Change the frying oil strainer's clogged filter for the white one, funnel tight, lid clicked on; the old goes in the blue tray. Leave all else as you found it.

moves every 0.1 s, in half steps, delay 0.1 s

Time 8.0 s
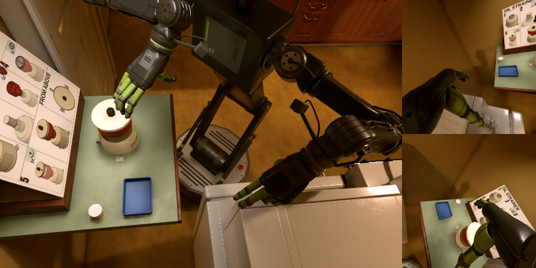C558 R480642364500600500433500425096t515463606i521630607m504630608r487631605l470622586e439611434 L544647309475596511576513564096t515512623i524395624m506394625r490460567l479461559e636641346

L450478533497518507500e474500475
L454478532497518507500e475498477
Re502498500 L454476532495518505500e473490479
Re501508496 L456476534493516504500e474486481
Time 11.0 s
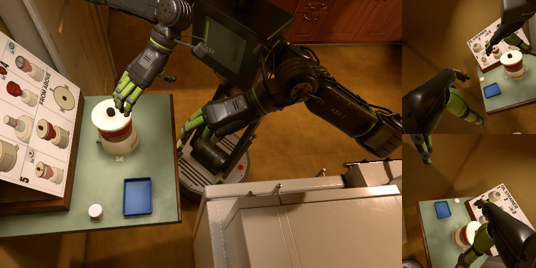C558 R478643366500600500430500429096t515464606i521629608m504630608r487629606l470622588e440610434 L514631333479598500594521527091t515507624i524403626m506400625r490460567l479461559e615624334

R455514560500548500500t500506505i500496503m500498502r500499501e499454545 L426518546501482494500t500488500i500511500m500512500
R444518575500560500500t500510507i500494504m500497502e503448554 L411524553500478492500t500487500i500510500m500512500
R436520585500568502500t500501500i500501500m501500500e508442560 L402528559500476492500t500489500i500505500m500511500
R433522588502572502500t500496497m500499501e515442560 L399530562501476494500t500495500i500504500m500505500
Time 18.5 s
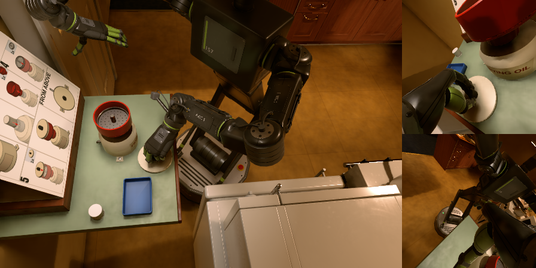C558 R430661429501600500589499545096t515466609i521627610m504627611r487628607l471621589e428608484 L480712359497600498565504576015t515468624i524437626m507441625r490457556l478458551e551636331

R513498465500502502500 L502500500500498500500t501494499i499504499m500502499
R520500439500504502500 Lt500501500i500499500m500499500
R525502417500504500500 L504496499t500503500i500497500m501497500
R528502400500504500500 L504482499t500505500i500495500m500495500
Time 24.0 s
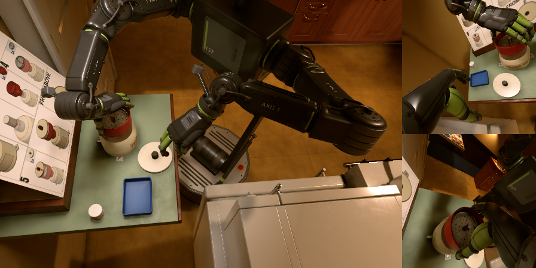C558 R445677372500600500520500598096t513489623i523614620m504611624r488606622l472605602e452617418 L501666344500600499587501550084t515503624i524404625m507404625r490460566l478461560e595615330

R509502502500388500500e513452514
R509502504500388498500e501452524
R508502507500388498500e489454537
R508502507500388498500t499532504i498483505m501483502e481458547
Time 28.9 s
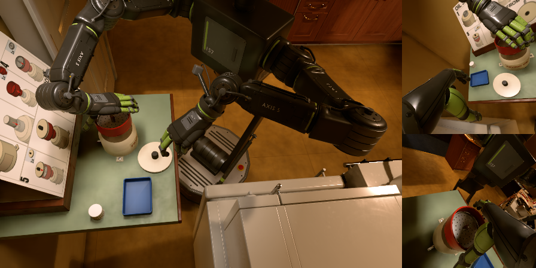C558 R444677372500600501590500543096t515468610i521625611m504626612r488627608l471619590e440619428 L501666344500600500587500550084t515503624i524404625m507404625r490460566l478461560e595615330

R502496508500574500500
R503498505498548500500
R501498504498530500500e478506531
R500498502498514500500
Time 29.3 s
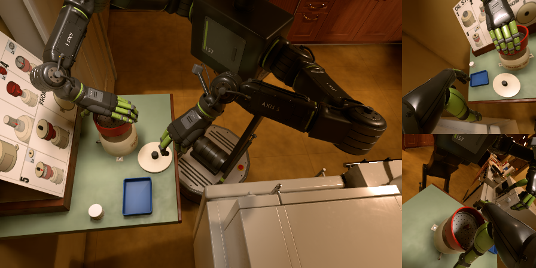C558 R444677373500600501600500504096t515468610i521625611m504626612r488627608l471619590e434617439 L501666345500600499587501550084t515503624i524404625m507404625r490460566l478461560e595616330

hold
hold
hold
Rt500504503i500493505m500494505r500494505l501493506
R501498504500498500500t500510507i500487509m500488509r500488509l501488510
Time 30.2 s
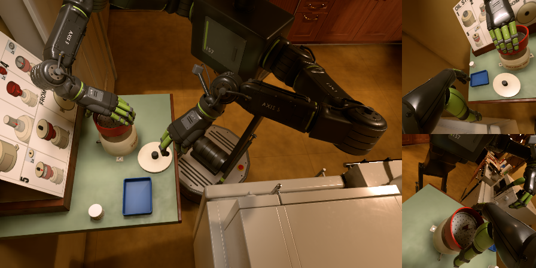C558 R444676373501600500600499505096t515480619i521617619m504611623r488610620l472600605e433617439 L501666345500600499587501550084t515503624i524404625m507404625r490460566l478461560e595616330

R496504503500492502500t500505503m500501499r500488501l500491504
R495502503500488502500t500508504i500500498r500499500l500492503
R495500503500476500500t500512504l500491502
R496500503500464500500t500513503l501503499
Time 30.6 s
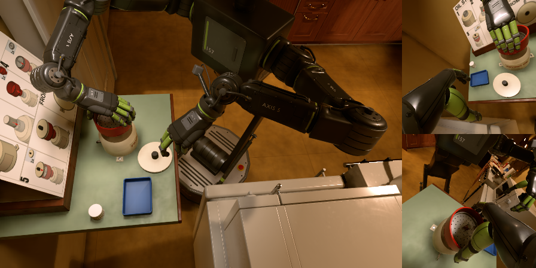C558 R444677373501600500599499512096t515486622i521617617m504612622r487606621l471593608e434618437 L501666344500600500587500550084t515503624i524404625m507404625r490460566l478461560e595616330

R498500502500446500500t499505501i500497501m500496501r501502500l501514493
R500500502500426500500t498513503i500492504m500492502r501501500l502513493
R502500500500408500500t499522503i500487505m501487502r501495501l501509495
R504500499498396500500t500526503m501487502r501493502e562500434
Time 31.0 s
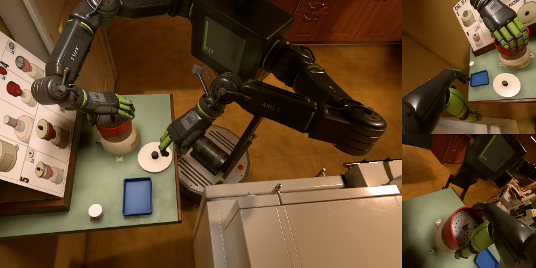C558 R444677372500600500578500562096t515491624i521615618m503613622r487608621l473604602e443622424 L501666345500600499587501550084t515503624i524404625m507404625r490460566l478461560e595615330

R506500499500392498500t500529504i499484506m501483504l499499501e569478447
R506500501500390500500m501483504r501490503
R506500501498388500500l500498501e538462486
R507502503498388498500t498530504r501492502l500499501
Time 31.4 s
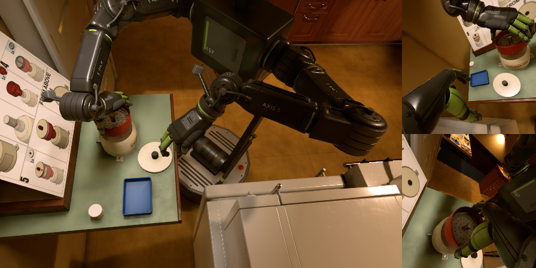C558 R445676371500600500509500600096t516490624i521614619m503612623r486606622l472603603e453615417 L501666344500600500587501550084t515503624i524404625m507404625r490460566l478461560e595616330

R507502503498390500500t497531504i500486505r502493501l500501500
R507502503498390498500
R505502505498388498500t496532504m502485503l500499501
R506502507498388498500l500501499
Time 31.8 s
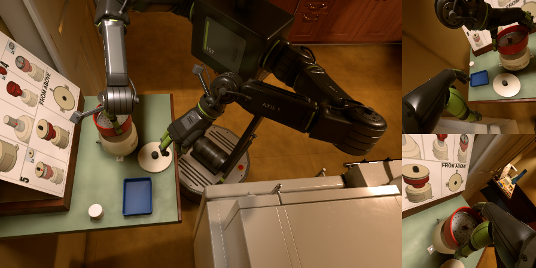C558 R446676372499600501441499581096t516489624i521614619m503612624r487606621l472603603e454607421 L501666345500600499587501550084t515503624i524404625m507404625r490460566l478461560e595616330

R506502507497388496500e459476558
R506502507499388496500e437500568
R504502507497388496500e433508578
R502502508497390495500
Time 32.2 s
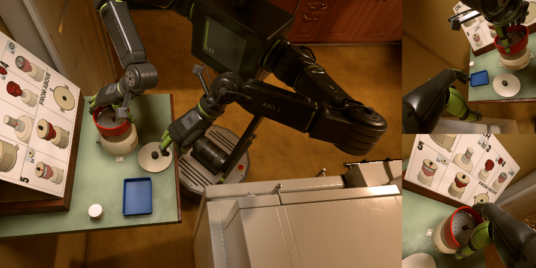C558 R447676373498600501400498501096t514490623i522614619m504612624r487606621l472601604e443602437 L501666345500600500587501550084t515503624i524404625m507404625r490460566l478461560e595616330

R502502510499388494500
R500502510499390494500
R500502508499390494500e446530603
R500504508501394494500t499531504i498487504r502491502l500502499e456536593
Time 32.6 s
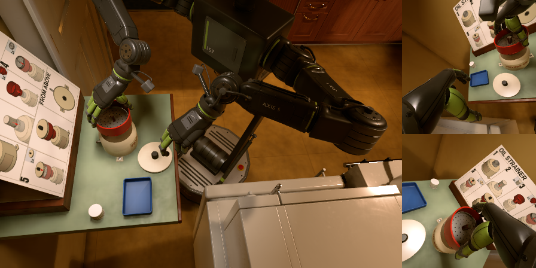C558 R447676374498600500423498436096t514490623i522614619m504612624r487606621l472601604e433604452 L501666345500600500587501550084t515503624i524404625m507404625r490460566l478461560e595616330

R499504506501410496500e468536572
R499504506501430496500
R501504504503450495500
R501504504503468495500
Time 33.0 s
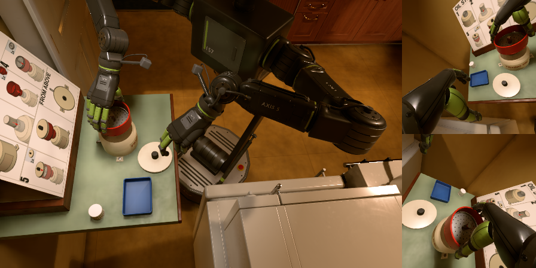C558 R446676374498600499477498403096t516490624i521614619m504612624r487606621l472603603e426611469 L501666345500600499587501550084t515503624i524404625m507404625r490460566l478461560e595616330

R503504504503484495500
hold
hold
R500498502500500500500t496530504
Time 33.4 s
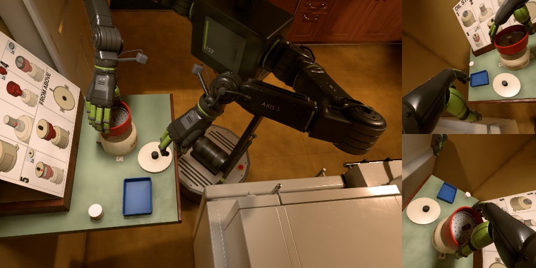C558 R446676374499600498484498401096t516490624i521614619m504612624r487606621l472603603e426613470 L501666345500600499587501550084t515503624i524404625m507404625r490460566l478461560e595616330

hold
hold
hold
R500498502500500500500
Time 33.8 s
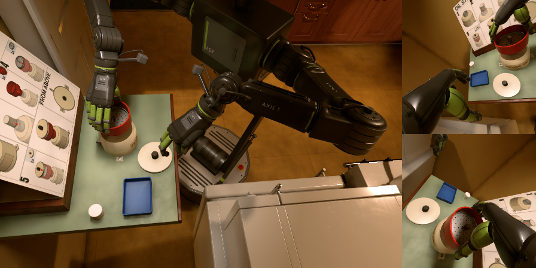C558 R446676374498600498484498401096t516489623i521614619m504612624r487606621l472603603e426613471 L501666345500600499587501550084t515503624i524404625m507404625r490460566l478461560e595616330

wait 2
Rt495532504i498489504
hold
R501500504502502498500t497516503i499494502m501492501r501496501
R503502504503504495500t500499500i500499500m500499500r500499500
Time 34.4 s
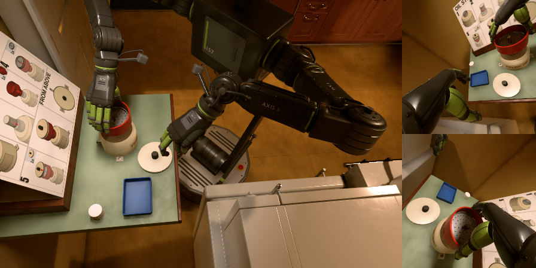C558 R446676374498600498484497401096t516489623i521614619m504612624r487606621l472603603e426613470 L501666345500600499587501550084t515503624i524404625m507404625r490460566l478461560e595616330

R505504503503508495500t500497499i500502499m500502499r500502500l500502499
R505504503504516497500t501495497i500504497m500504497r500504499l500504498
R505502503502530500500t501491495i499509493m500508493r501510494l500512491
R505498503502546502500t501481488i499514488m500513489r501520486l499516487
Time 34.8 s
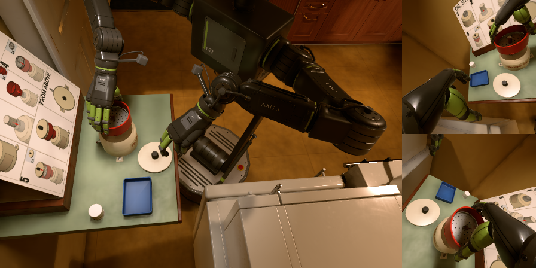C558 R446677374500600499475500403096t516486622i522618617m504615622r487610621l472605602e426612468 L500666345500600499587500550084t515503624i524404625m507404625r490460566l478461560e595616330

R506496501500564502500t502484490m500509492r501516488
R506498499500582500500t500491493i500505496m500506495r500509493e529466433
R505498497500598500500t498497497i500497504m500501499l499504496
R505498495500610502500i500495505
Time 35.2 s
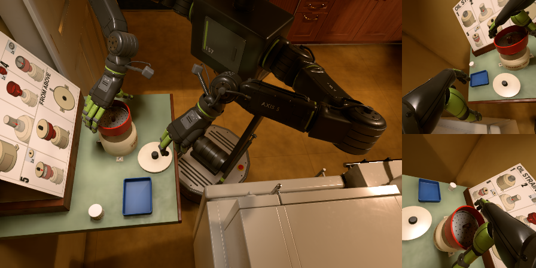C558 R447677375500600500437500423096t517468611i521630606m504626612r488627608l471620590e429607461 L501666345500600499587501550084t515503624i524404625m507404625r490460566l478461560e595615330

R505498495502616502500e559482392
R503498495502618502500
R501496496502618502500
R499498496502618502500
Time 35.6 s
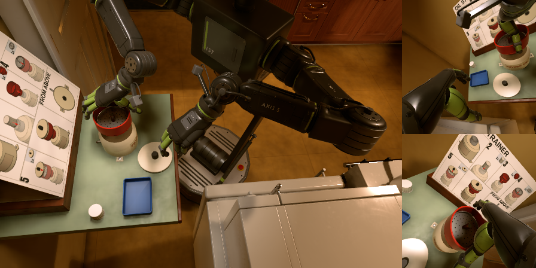C558 R447677373500600500400500507096t515468611i521625611m504626612r487627608l470622588e443604435 L501666344500600499587500550084t515503624i524404625m507404625r490460566l478461560e595616330

R498500498502618502500
R496500499500616502500e534538438
R496498499500616502500
R494498501500618500500
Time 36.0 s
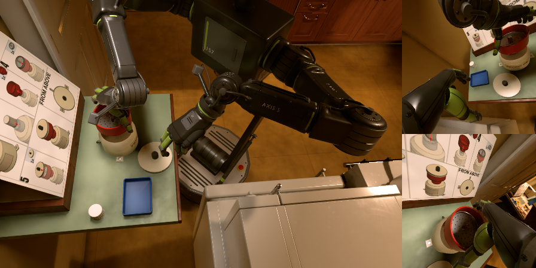C558 R447676372499600500433499575096t515468611i521625611m504626612r487627608l470622587e449609424 L501666344500600499587501550084t515503624i524404625m507404625r490460566l478461560e595615330

R493500504500616500500e516536468
R491500504500616502500e514522481
R495496503498616502500e495520495
R495498507498616502500e463526520
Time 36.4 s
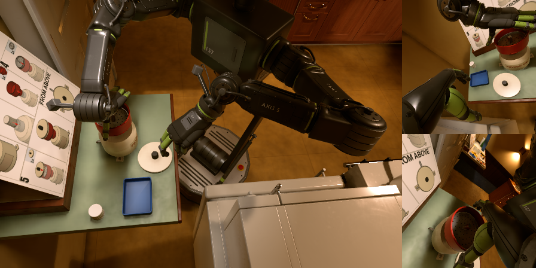C558 R445676371500600501526500597096t515468611i521625611m504626612r487627608l470622587e451617418 L501666344500600499587500550084t515503624i524404625m507404625r490460566l478461560e595615330

R492500510500616500500
R492500510500618500500e432512565
R496498511500606500500e434500577
R500496510498584500500
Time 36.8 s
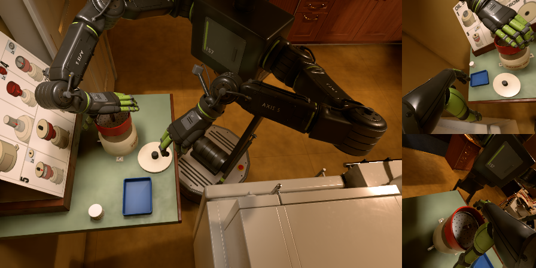C558 R444677372500600501590500543096t515468611i521625611m504626612r487627608l470622587e438619431 L501666345500600499587501550084t515503624i524404625m507404625r490460566l478461560e595616330

R502496508498560500500
R503496505498538500500
R503498504498522500500
R500498502
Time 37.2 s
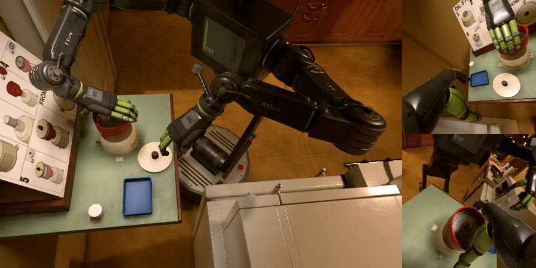C558 R444676373500600501600500506096t515468611i521625611m504626612r487627608l470622587e434617439 L501666345500600499587501550084t515503624i524404625m507404625r490460566l478461560e595616330

hold
hold
hold
R501498504500498500500t500507505i500488509m500488509r500488509l501489510
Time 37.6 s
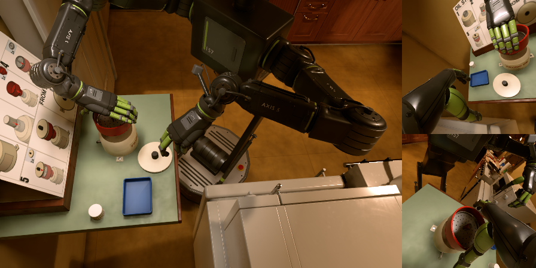C558 R443676373500600500600500502096t515468611i521625611m504626612r487627608l470622587e433616440 L501666345500600500587500550084t515503624i524404625m507404625r490460566l478461560e595616330

Rt500512508
R502498502500498500500i500487509m500487509r500488509l501489509
R502498502500496500500i500493504m500487506r500488507l501490508
R498500502500496500500t501503501i500499499m500487504r500487505l501489507
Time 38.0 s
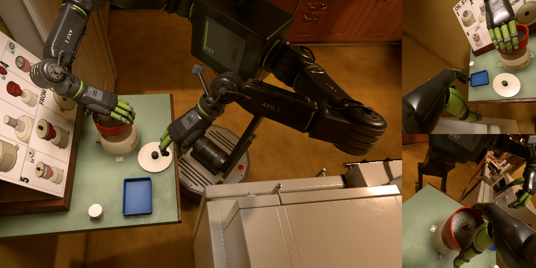C558 R444676373500600500600500503096t515479618i521616619m504614622r487614618l472610598e433616440 L501666345500600499587501550084t515503624i524404625m507404625r490460566l478461560e595616330

R496502503500494500500t501503502m500501499r500487503l500490506
R495502503500492500500t500506503r500489500l500494504
R495500503500488500500t500508504r500501500l500497502
R495500503500476500500t500512504i500502499
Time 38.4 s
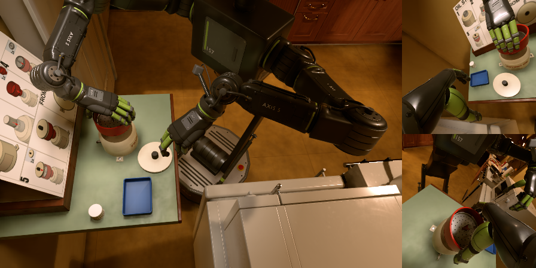C558 R444676373501600501599499510096t515485622i521616618m504613622r486604621l472599605e434618437 L501666344500600500587500550084t515503624i524404625m507404625r490460566l478461560e595616330

R496498503498464500500t500511503i500502499l500495502
R500498502498446500500t500503501i500498501m500497501r502503499l500506496
R502498500500428500500t500511502i500491504m500492502r502501500l500511494
R504498499500408500500t500521503i500485505m501489502r502498500
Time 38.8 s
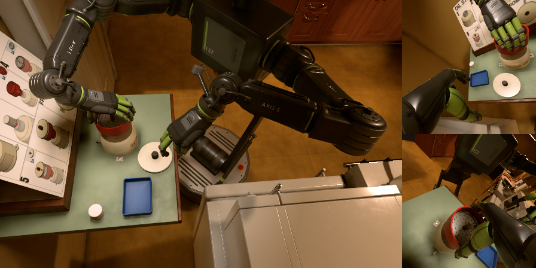C558 R444676372501600500592500540096t515490624i521617617m503614621r487609620l472600604e437620432 L501666345500600499587500550084t515503624i524404625m507404625r490460566l478461560e595616330

R504500499500396500500t500526503i500486505m501489502r500495501l500504498e565500431
R506500499500390500500t499523503l500501499e572474442
R506498499500390500500r500495501
R506498501500390500500m502489502e538464486
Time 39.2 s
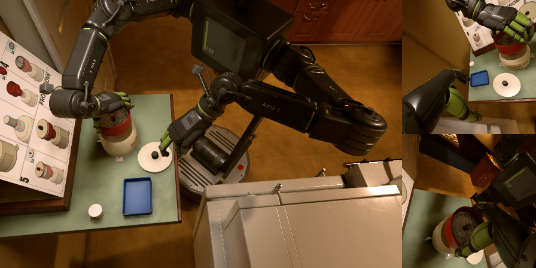C558 R445676371500600501528499596096t516493624i521615618m503613622r487607620l472606601e452617417 L501666344500600499587501550084t515503624i524404625m507404625r490460566l478461560e595615330

R507500503498390498500r500499500
R507500505498390498500
R507498505500390498500e506448527
R506500507500388498500t498523503r500495502
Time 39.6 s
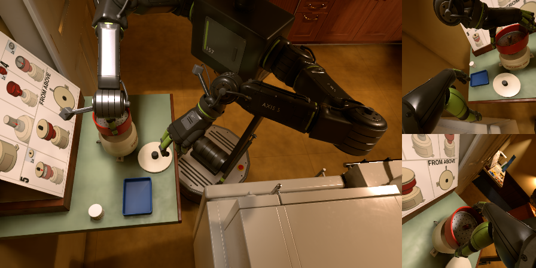C558 R446676371500600501449499586096t516493624i522615618m504613622r487608620l473605602e455606421 L501666344500600500587500550084t515503624i524404625m507404625r490460566l478461560e595615330

R506500507498390498500e469468549
R504500507498390498500r500499501e451484559
R504500507499390496500e439500568
R502500510499390496500r500497501
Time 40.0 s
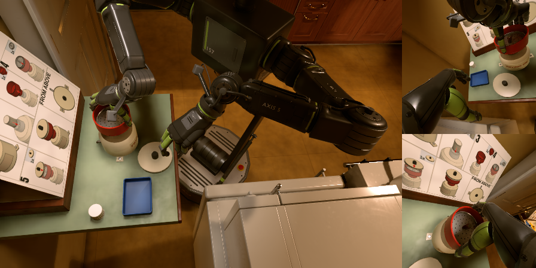C558 R447676372499600501402499521096t515493624i522615618m504613622r486608621l473605602e446601433 L501666345500600499587501550084t515503624i524404625m507404625r490460566l478461560e595616330

R502500510497392496500
R500500510497392496500
R500500508499390496500
R498500509501392496500
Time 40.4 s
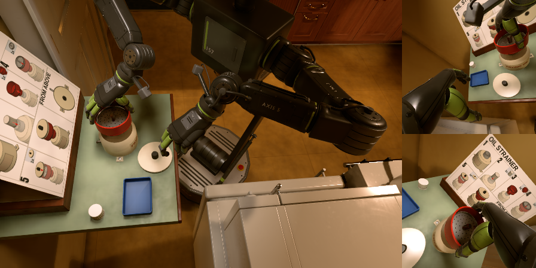C558 R447676374498600500413498451096t515493624i522615618m504613622r486608621l473605602e437602447 L501666345500600500587501550084t515503624i524404625m507404625r490460566l478461560e595616330

R498500509501398496500e456536591
R497500507501412496500e470532570
R499500506501430496500t499521502i498487504r501498500
R499500504502452498500
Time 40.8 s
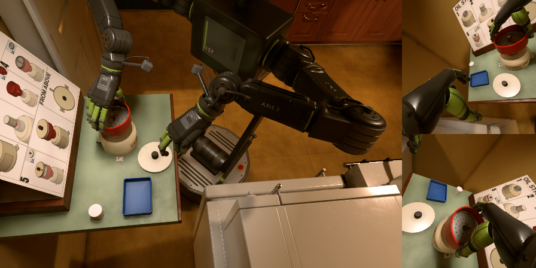C558 R446676374499600499471499404096t515493624i522615618m504613622r486608621l473605602e427610468 L500666345500600499587500550084t515503624i524404625m507404625r490460566l478461560e595616330

R499500504502472498500m502488502r501496501
R501500504502486498500r501495502
hold
Rt500521503r500499500
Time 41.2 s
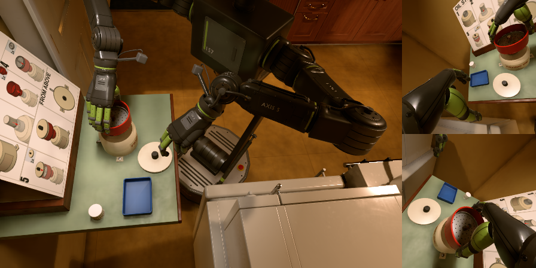C558 R446676374499600499485498401096t515493624i522614618m504613622r486607621l472605602e426612470 L501666345500600499587500550084t515503624i524404625m507404625r490460566l478461560e595616330

hold
R503498504 Lt500499500i500501500
R501486504r501495501 Lm500501500
R501470504
R501456504r501494502
R501450506502502500500r500499501
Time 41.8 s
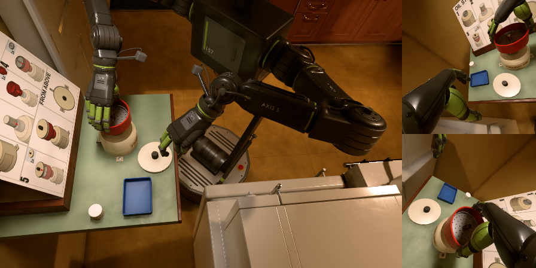C558 R446672375500600499485499401096t515493624i522614618m504613622r486607621l472605602e426611471 L500666344500600500587500550082t515502624i524405625m507405625r490460566l478461560e595616330

R498458521500508500500
R493468542500516500500e506486538 L498498502
R484482571500526500500e505492564 L486500509
R479490594500532500500e504504585 L468500521500502500500
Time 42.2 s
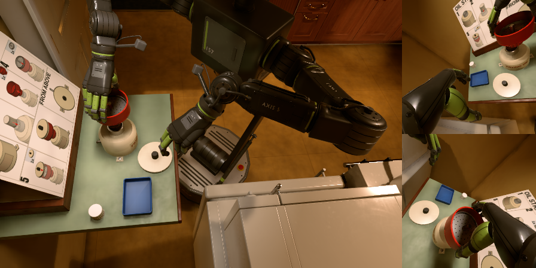C558 R445665379500600500479500402096t515492624i522614618m504612622r486607621l472605601e427608476 L501666345500600499587501550082t515502624i524405625m507405625r490460566l478461560e595616330

R476496609502536500500 L442502535
R476496611502538502500 L422504545500502500500
R477498605500538502500 L413508551502504500500
R481498594500534500500 L409506552e393486516
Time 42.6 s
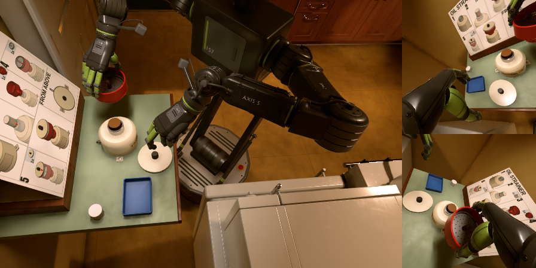C558 R441665401500600499454500411096t515492624i522614618m504612622r486607621l472606601e428612496 L489667351500600500587500548082t515502624i524405625m507405625r490460566l478461560e580613330

R487496572502524500500 L409506552500504502500e393490525
R493496546502516502500 L411504551e394494532
R499496523 L410506550500504502500e399502536
L410508548e402506541
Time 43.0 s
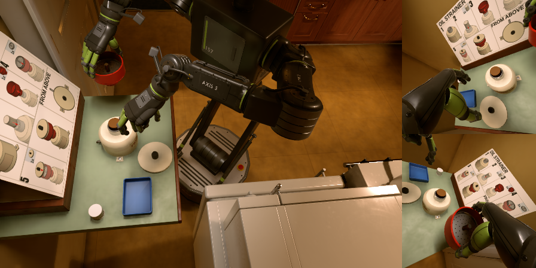C558 R437665417500600499438499422096t515492624i522614618m504612622r486607621l472606601e431620510 L469669362500600500589499546082t515502624i524405625m507405625r490460566l478461560e558610335

R504496499502500500500t501521503i498489504m501489502r501498500 L418514546500502502500e413512541
L431524541e426518538
L455538528498502502500
R504496501 L477550515
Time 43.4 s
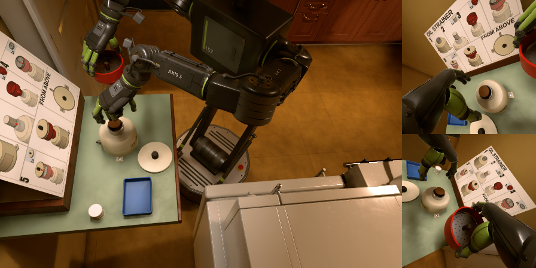C558 R437665417500600500437500422096t516492624i522614618m504612622r486607621l472606601e431620510 L450672372500600501590499545082t515502624i524405625m507405625r490460566l478461560e539613343

L493546504
L500538500
L504522499
hold
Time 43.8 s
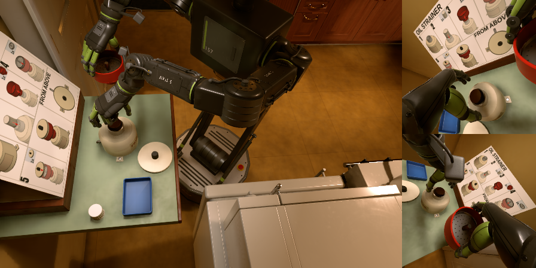C558 R437665417500600500437500422096t516492624i522614618m504612622r486607621l472606601e431620510 L446682374500600500590500544082t515502624i524405625m507405625r490460566l478461560e534618344

L502498502500500500500
Rt499521503 L502498502
hold
hold
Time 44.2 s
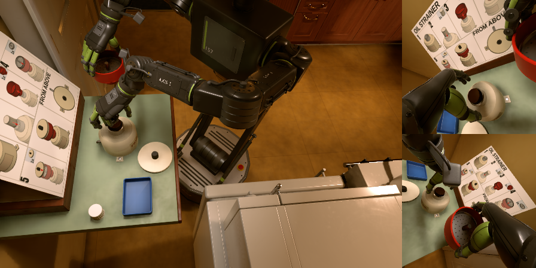C558 R437665418500600500437500422096t516492624i522614618m504612622r486607621l472606601e431621511 L446684374500600500590500544082t515502624i524405625m507405625r490460566l478461560e534619345

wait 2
R504496499 L506498499
R506496499 L505496497
L506496499
R504496499t498520503
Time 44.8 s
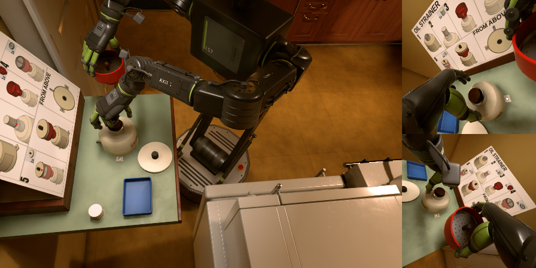C558 R437665417500600500437500422096t516492624i522614618m504612622r486607621l472607601e431620510 L447684374500600500590500544082t515502624i524405625m507405625r490460566l478461560e534619344

hold
hold
L502510500t500489500i500512500m500510500
L502522500t500488500i500513500m500512500
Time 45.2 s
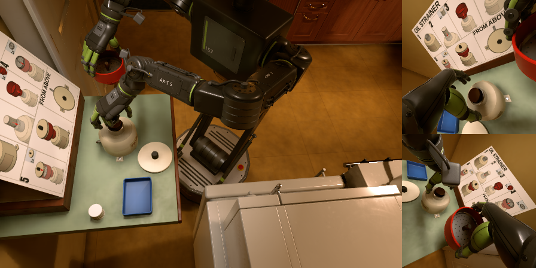C558 R437665417500600500437500422096t515491624i522614618m504612622r486607621l472607601e431620510 L447684374500600500590500544077t515500624i524407625m507407626r490460566l478461560e534620344

L502522500t500488500i500512500m500512500
L502516500t500489500i500512500m500512500
Lt500489500i500512500m500512500
Lt500490500i500512500m500513500
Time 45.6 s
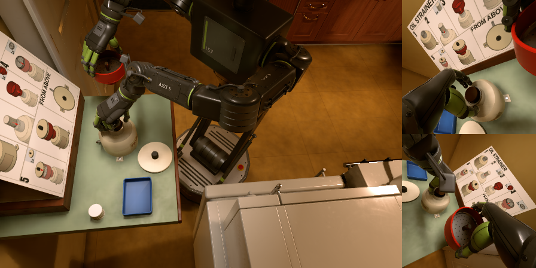C558 R437665417500600500437500422096t515491624i522614618m504612622r486607621l472607601e431620510 L447688374500600500590500544045t515484624i524425625m507424626r490460566l478461560e533622344

L504498501t500491500i500512500m500513500
Lt500490500i500503500m500512500e497494505
Lt500499499m500502498
L507496503t501492498i499504498m499504497r500500498l501499498
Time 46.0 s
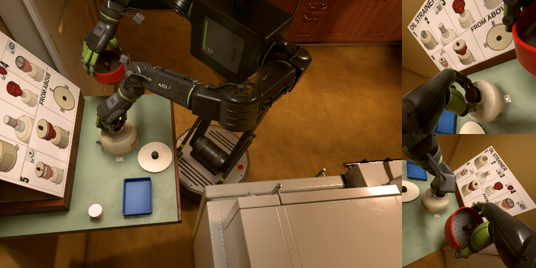C558 R437665417500600500437500422096t515491624i522614618m504612622r486607621l472607601e431620510 L446688374500600500590500544034t515479625i524430626m507431627r490460566l478461560e533621344

L507482503t501486496i498508498m499507496r500500497
L504462501t501484497i498510498m499509497l501499497
L506448499t501484497i499511498m500510497r500500497
L510444490500498500500r500500497l501500498
